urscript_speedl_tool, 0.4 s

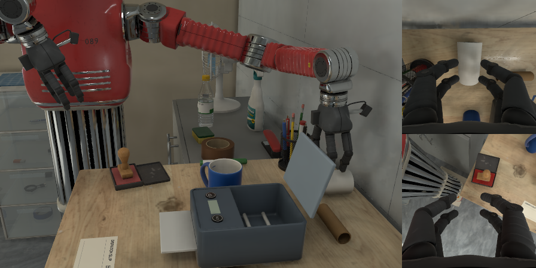R -324 268 888, 28 94 20, 58 0 -82, 44, tips 18 -30 147, 18 30 147, -18 30 146, -18 -31 146. L 312 407 817, 8 100 1, 9 0 -100, 40, tips 18 29 147, 18 -27 147, -18 -27 147, -18 28 147. Camera 494, 0 38 93, 100 0 0

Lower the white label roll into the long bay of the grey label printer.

speedl(in_tool([0.000, 0.000, 0.000, 0.00, 0.00, 0.00]), a=5) # right
rq_move(165) # right
set_thumb([0.000, 0.000, 0.000]) # right
set_index([0.000, 0.000, 0.000]) # right
set_middle([0.000, 0.000, 0.000]) # right
set_ring([0.000, 0.000, 0.000]) # right
speedl(in_tool([-0.001, 0.000, 0.009, 0.00, 0.00, 0.00]), a=5) # left
rq_move(121) # left
set_thumb([0.000, 0.021, 0.000]) # left
set_index([0.000, -0.022, 0.000]) # left
set_middle([0.000, -0.022, 0.000]) # left
set_ring([0.000, 0.022, 0.000]) # left
